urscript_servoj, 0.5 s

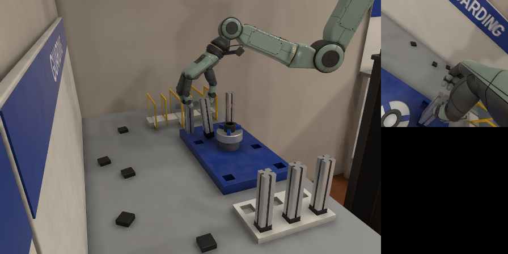R joints 14 15 98 13 -78 -19, 656 -79 191, 1 0 -100, 99 11 1, 55, tips 19 14 148, 27 88 150, 6 88 150, -16 89 146. Torso joints 835. Base. Camera 901 873 532, -20 -89 -41, -97 23 -4
servoj([0.2420, 0.2637, 1.7138, 0.2185, -1.3593, -0.3274])
rq_move(133)
set_thumb([0.019, 0.014, 0.148])
set_index([0.027, 0.088, 0.150])
set_middle([0.006, 0.088, 0.150])
set_ring([-0.016, 0.089, 0.146])
set_torso([0.835])
set_base([0.000, 0.000, 0.0000])

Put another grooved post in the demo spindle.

servoj([0.2373, 0.2740, 1.7174, 0.2028, -1.3771, -0.3142])
rq_move(154)
set_thumb([0.019, 0.023, 0.148])
